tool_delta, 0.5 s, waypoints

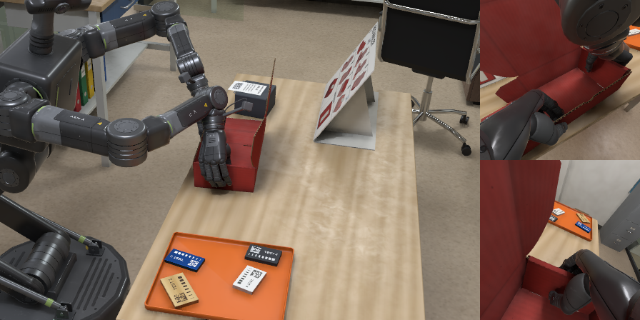R 2 983 1475, 29 96 -2, -17 3 -98, 21, tips 17 21 123, 21 57 125, 4 58 125, -12 66 121, -27 59 110. L -65 974 1673, -22 92 -33, -95 -12 29, 0, tips 16 -39 123, 22 -52 124, 5 -51 124, -12 -49 118, -27 -52 110. Base. Camera 1017, 2 53 85, 100 -4 0

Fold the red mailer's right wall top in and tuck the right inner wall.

R499498512501498500488t500514497i499491497m500496499r500499500l499497499 L499499506499500500500t504467482i497517492m500505498r500502499l500500500 B500500500
